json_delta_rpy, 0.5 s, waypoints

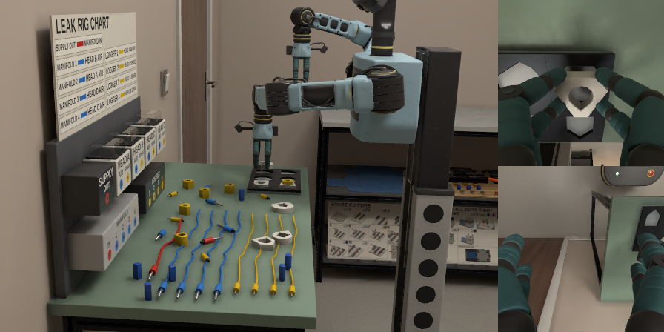R 273 -388 286, 0 0 -100, 0 100 0, 112, tips 19 -66 131, 19 66 131, -19 66 131, -19 -66 131. L 392 -157 45, 0 0 -100, -1 -100 0, 28, tips 19 21 130, 19 -22 131, -19 -24 131, -19 24 131. Base. Camera 307 1785 542, 6 -97 -25, -100 -7 2

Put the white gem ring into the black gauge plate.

{"right": {"position": {"x": -0.1, "y": 0.0, "z": 0.0}}, "left": {"position": {"x": 0.4, "y": 1.5, "z": -5.2}, "grip": 0.11, "thumb": {"thumb_x": -0.4, "thumb_y": -12.8, "thumb_z": -3.9}, "index": {"index_x": 1.0, "index_y": 21.0, "index_z": -8.0}, "middle": {"middle_x": 1.0, "middle_y": 23.0, "middle_z": -8.0}, "ring": {"ring_x": 0.0, "ring_y": -21.3, "ring_z": -7.6}}, "base": {"forward": -0.1, "left": -0.1, "turn_left": 0.0}}
